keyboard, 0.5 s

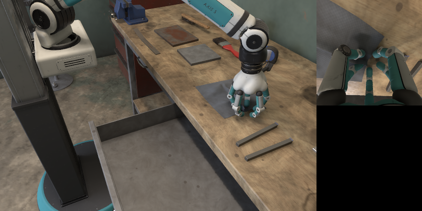R 282 536 623, 10 99 -5, -27 -3 -96, 41, tips 0 -30 144, 27 -9 144, 16 22 144, -16 23 144, -23 -7 142. Camera 702, -2 63 77, 100 3 0

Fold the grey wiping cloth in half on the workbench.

> a1 f1 w1 x23 thumb 0 4 1 index -2 1 1 middle -2 -2 1 ring 2 -2 2 little 3 1 1
